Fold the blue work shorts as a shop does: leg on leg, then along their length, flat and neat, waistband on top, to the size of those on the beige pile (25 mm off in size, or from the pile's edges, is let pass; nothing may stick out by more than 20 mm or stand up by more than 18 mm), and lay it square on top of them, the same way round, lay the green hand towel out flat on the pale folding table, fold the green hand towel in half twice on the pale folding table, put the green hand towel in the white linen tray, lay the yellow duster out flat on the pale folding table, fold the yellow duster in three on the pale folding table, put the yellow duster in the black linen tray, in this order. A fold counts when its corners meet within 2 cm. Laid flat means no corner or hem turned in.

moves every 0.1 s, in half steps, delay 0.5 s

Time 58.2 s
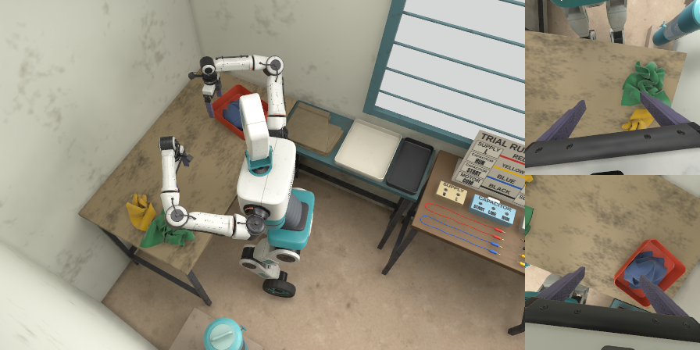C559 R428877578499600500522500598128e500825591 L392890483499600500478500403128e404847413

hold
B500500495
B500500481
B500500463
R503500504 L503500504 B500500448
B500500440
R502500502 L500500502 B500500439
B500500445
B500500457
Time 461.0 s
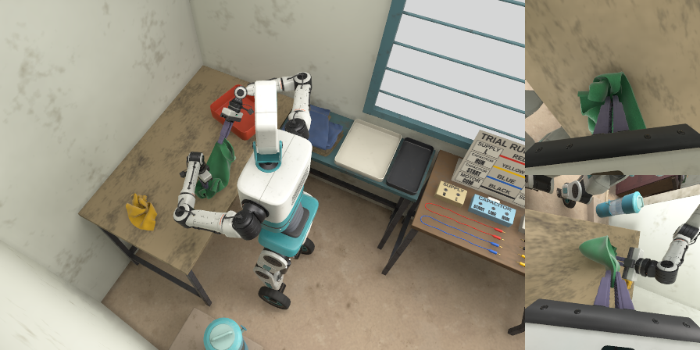C559 R433900537460564434461423450009e535850587 L410946502501600501434500575004e406875427

R506484515
R506486511
hold
hold
hold
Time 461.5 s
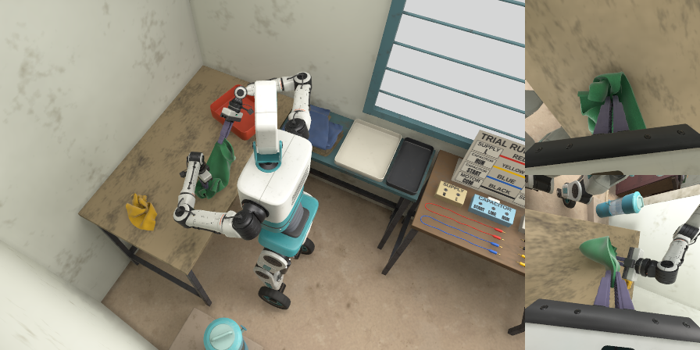C559 R433900538460564434461423450009e535850587 L410946502501600501434500575004e406875427

hold
hold
hold
hold
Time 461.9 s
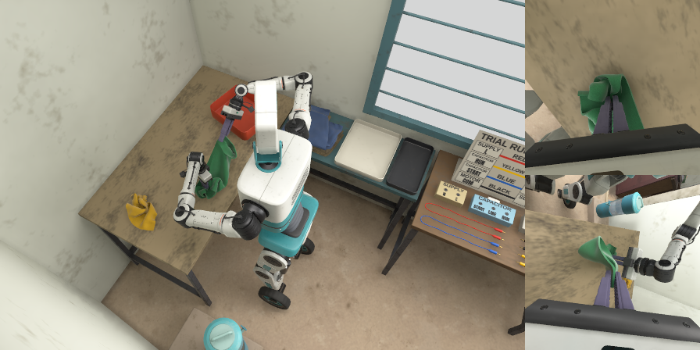C559 R434898539460564434461423449009e536849587 L410946502501600501434500575004e406875427

R503492508
R506486511
hold
hold
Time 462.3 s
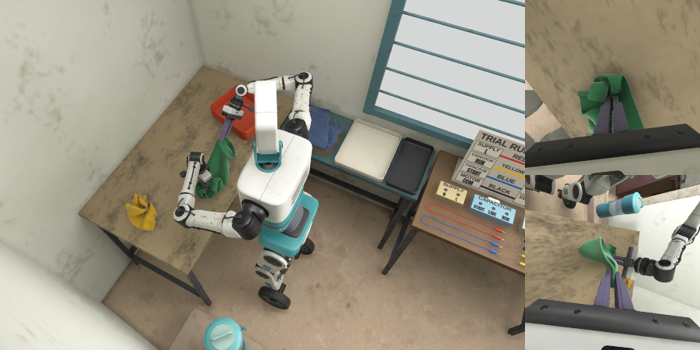C559 R434898539460564434461423450009e536849587 L410946502501600502434500575004e406875427

hold
R501494504 L499512496498498500500
hold
R498498502 L497506494
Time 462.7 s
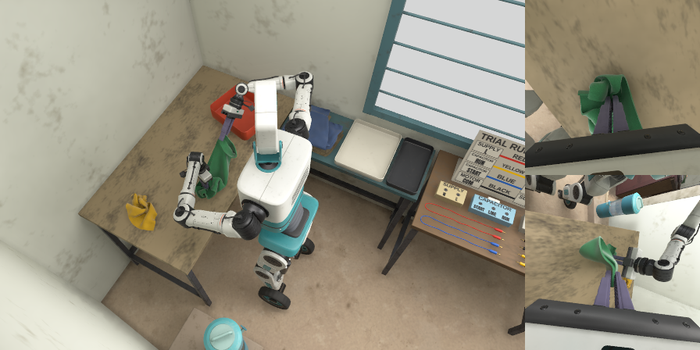C559 R435897540460564434461423449009e537849587 L410946502501600502434499575004e406875427

R496504499 L497490494
R495508495 L495474495
R497508494 L493462493
R497506494 L493452491502500500500e484474488
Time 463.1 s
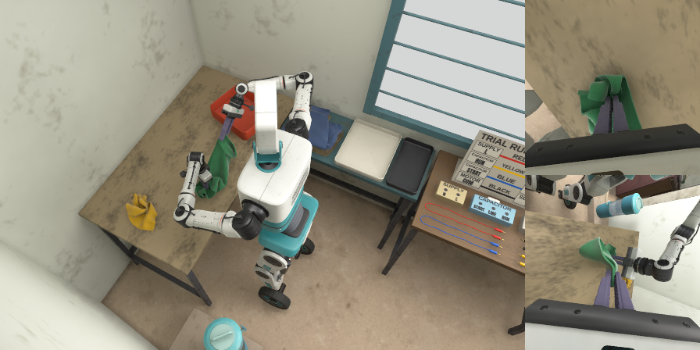C559 R435897540460564434461423449009e537849587 L410946503501600502434499575004e406875427

R498500498502500498500e494492503 L490446487508500497500
R496496503 L483444478512500496500
R495490505502500500500 L474442463511500494500
R497488505502500500500 L469436454511500494500
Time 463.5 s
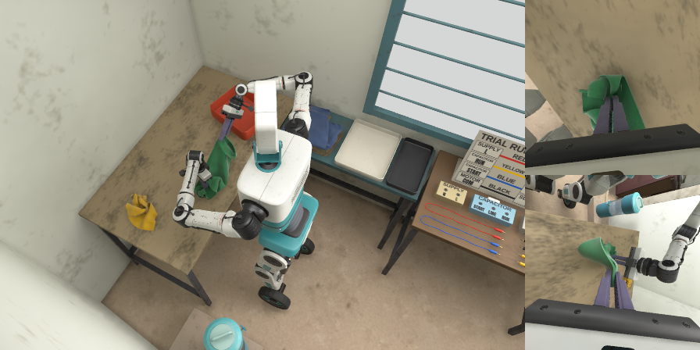C559 R434898539460564434461423450009e536849587 L409941502501600501434500575004e405873427

R495486507502500498500 L464436449514500496500
R493484507502500498500 L464436449514500496500
R493482507 L466436450511500494500
R495480507504502499500 L469434456512500496500e497470438
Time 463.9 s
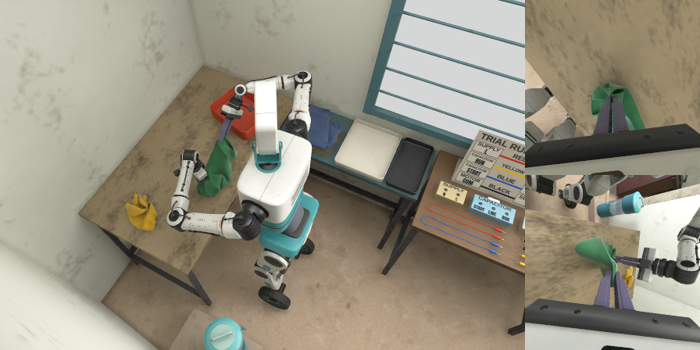C559 R433897539460565435460424449009e535848588 L405929497503600508434496575004e400868417

R495480507504502501500e498494500 L472432462512500500500
R495482507506502501500 L477432467515500504500
R493480507506502501500 L480432473515498504500
R493474507507502503500 L480428475515498504500
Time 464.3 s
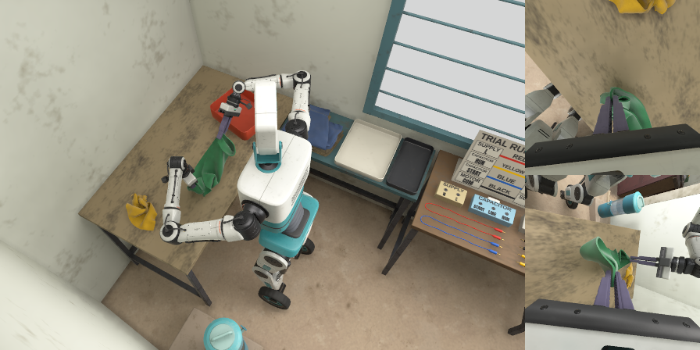C559 R432894541461566436459425448009e534848588 L398915486507598518433491574004e398864401

R495474507507502503500 L482430474515500504500e506472457
R495472507504502501500 L481428479515500506500
R493472505504502501500 L481426481515498506500
R493476505504502501500 L485438484513500504500
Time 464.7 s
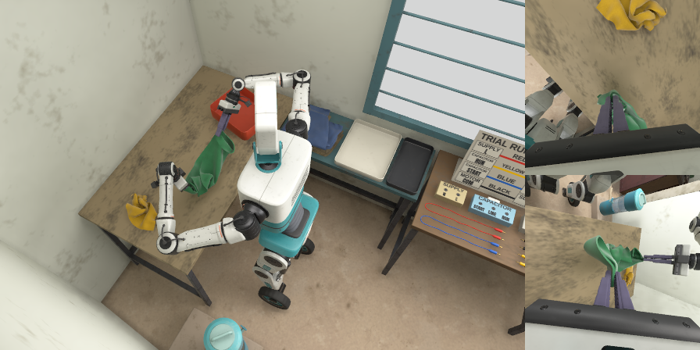C559 R430889542459568439459427446009e533846588 L392899478505595529433481572004e398859389

R496484503504500501500 L492464489
L497490496502500500500
hold
hold
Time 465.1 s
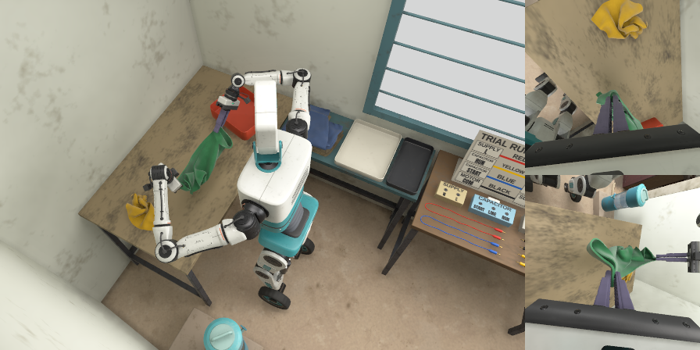C559 R429884544457570443459428443009e533844588 L388884473501592540434470569004e399854380

hold
hold
L502500500
hold
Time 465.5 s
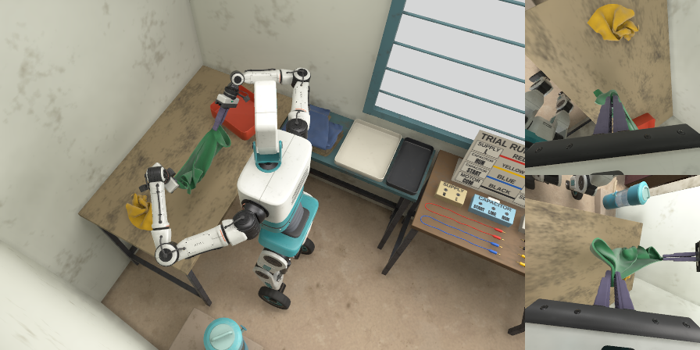C559 R429882544457571444459429442009e532844588 L387879472500590543434468568004e399852378

L502500500
hold
hold
hold
